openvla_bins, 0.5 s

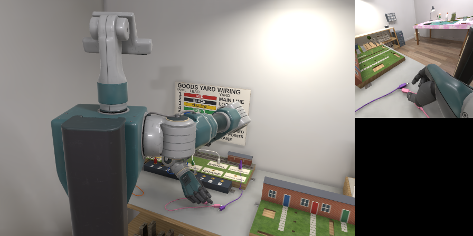R 128 322 1093, 69 68 24, 4 30 -95, 13, tips 15 27 125, 15 66 125, 7 43 75, -10 40 66, -21 39 59. Camera 675, 2 -95 -30

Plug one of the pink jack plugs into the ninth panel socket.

144 147 134 128 120 125 34 128 128 128 128 128 128 128 128 128 128 128 128 128 128 128
